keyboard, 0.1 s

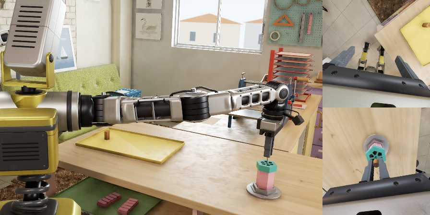R 373 424 1108, 0 100 1, -51 1 -86, 15. L -488 273 1390, 0 100 0, 98 0 19, 110. Base. Camera 569, 1 25 97, 100 -4 0

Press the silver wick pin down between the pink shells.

R> f3 x15
